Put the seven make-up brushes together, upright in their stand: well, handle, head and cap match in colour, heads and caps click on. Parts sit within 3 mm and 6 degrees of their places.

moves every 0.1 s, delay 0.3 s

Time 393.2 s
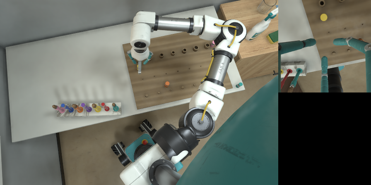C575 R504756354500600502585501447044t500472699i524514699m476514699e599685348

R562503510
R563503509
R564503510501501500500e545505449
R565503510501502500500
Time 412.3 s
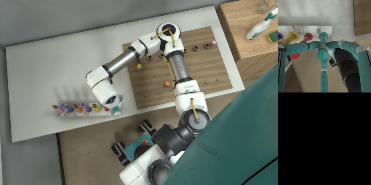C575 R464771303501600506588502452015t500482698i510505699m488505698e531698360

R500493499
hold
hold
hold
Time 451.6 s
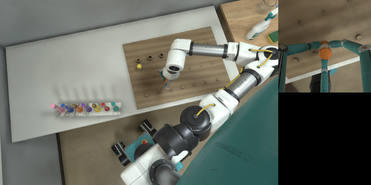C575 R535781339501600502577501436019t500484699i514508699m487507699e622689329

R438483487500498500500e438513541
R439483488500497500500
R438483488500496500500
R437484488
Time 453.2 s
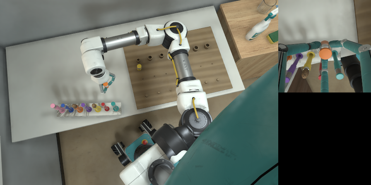C575 R448759327502600502584499446018t500485699i514508699m487508699e529696360

R443487475500497501500i484492494
R450491464500497501500
R460493455
R473499452
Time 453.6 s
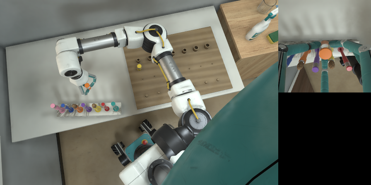C575 R427754322502600502586500450018t500485699i514508699m487507699e508692353

R483504456
R491511468
R496514480500500501500
R499511490
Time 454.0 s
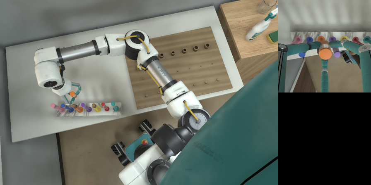C575 R413753308501600502588500452018t500485699i514509699m487507699e494691345

R500506495
hold
hold
R500499499t501508498i484491494m514495495
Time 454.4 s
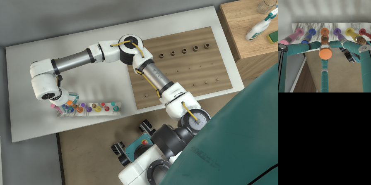C575 R411757302500600502588501452018t500485699i514509699m487507699e492694343

hold
hold
R499501499501500499500
R499503498501500497500
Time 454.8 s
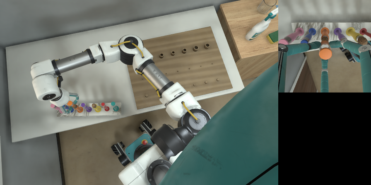C575 R411757302500600502588501452018t500485699i514509699m487508699e492694343

R499506498502500496500
R499508498502500496500
R500510498
R500511498
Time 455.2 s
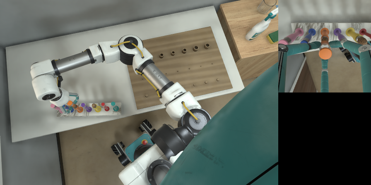C575 R411758302502600503588499452018t500485699i514509699m487508699e491694342

R500511498
R500510498
R499510498
R500510499
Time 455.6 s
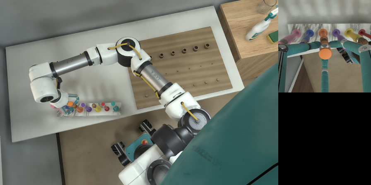C575 R411762302505600504588498452018t500485699i514509699m487508699e490695341

R500508499
R500506499
R500503498
hold
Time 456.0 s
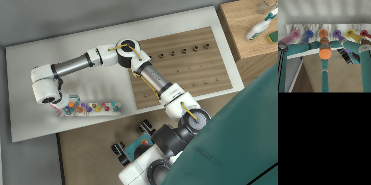C575 R411765302505600504588498452018t500485699i514509699m487508699e490697341

hold
hold
hold
R500500499t501509497i480488491m515494494
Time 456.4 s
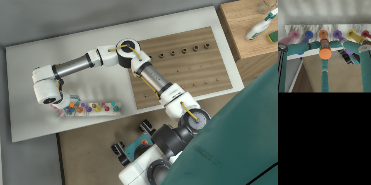C575 R411767302505600504588498452018t500485699i514509699m487508699e490697341

Rt501510497i479488491m517493494
R500501499t501511497
Rt501511497i480489492
R500501499t501511497
R499502499t501511497
R500503499
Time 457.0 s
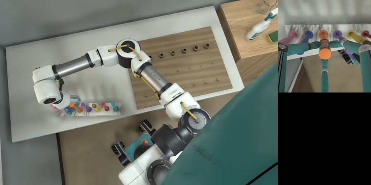C575 R411767302505600504588498452018t500485699i514508699m488507699e490698341

R500503499
R500503499
R500502499
R500503499
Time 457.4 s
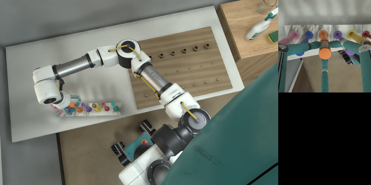C575 R411768302505600504588498452018t500485699i514508699m488507699e490698341

R500503499
R500504499
R500503498
R500503498
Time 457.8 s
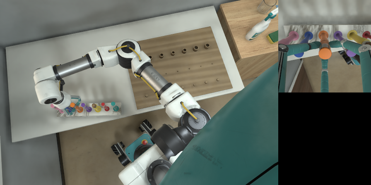C575 R411769302505600504588498452018t500485699i514508699m488507699e490699341

R500504498
R500505499
R500506499
R500507499
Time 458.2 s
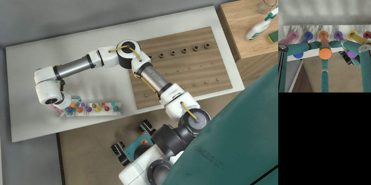C575 R411770302505600504588498452018t500485699i514508699m488507699e490699341

hold
hold
hold
Rt501510497i480489491m516494495
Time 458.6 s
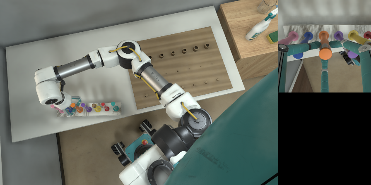C575 R411771302504600504588498452018t500485699i514509699m488507699e490700341

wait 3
R501503499
R501501499
R501500500
R500498500
R500496499
R500494499
R501493498
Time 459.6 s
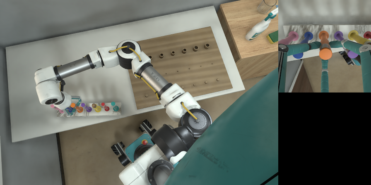C575 R411770302505600504588498452018t500485699i514509699m488508699e490699341

R501493499
R501495499
hold
hold
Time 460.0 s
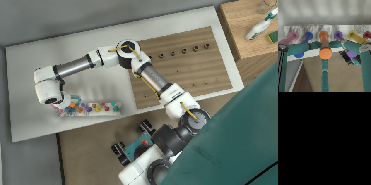C575 R411769302505600504588498452018t500485699i514509699m487508699e490699341

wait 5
R500500498
R500501498
R500502498
R499503498
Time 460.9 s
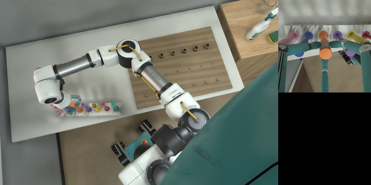C575 R412768302505600504588498452018t500485699i514509699m487508699e490698341

R499503498
R500503498
R500502498
hold
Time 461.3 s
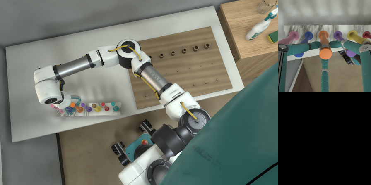C575 R411769302505600504588498452018t500485699i514509699m487508699e490699341

R500500499
hold
hold
Rt500505499i490494497m508497498
Rt500501500i500500501m500500501
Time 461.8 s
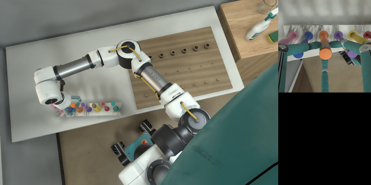C575 R411770302505600504588498452018t500485699i514509699m487508699e490699341

Rt500499500i501500500m499500500
Rt500498500i501501500m499501500
Rt500498500i501501499m498501499
Rt500497499i502501499
Rt500492500i507504500m492505500
Rt500491500i507504500m491505500
Rt500493501
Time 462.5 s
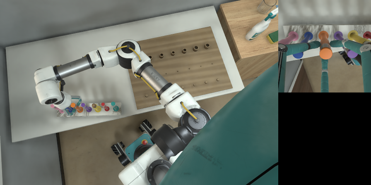C575 R411770302505600504588498452024t500482699i517510699m485509699e490699341

hold
Rt500498500
Rt500499500
R500498499
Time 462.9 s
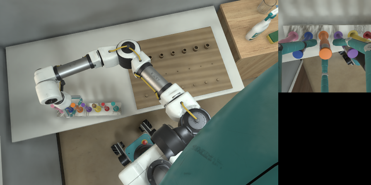C575 R411770302505600504588498452042t500473699i524514699m476514699e490699341

R500496499
R500493499
R500490498
R501487498
R501485498
R501483499
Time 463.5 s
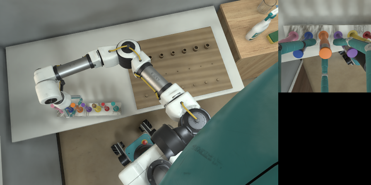C575 R411769302505600504588498452043t500472699i524515699m476514699e490698341

R500482499
R500482499
R499482499
R500485499
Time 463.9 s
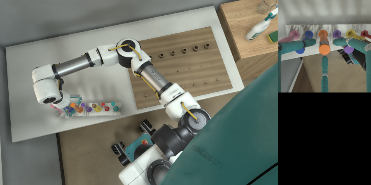C575 R412764302505600504588498452043t500472699i524515699m476514699e490696341

hold
hold
hold
hold
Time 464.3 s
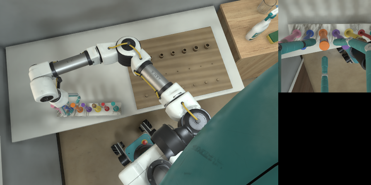C575 R412759302505600504588498452043t500472699i524515699m476514699e490693341

R501492500
R503486502
R510482511
R519484521
R529490533
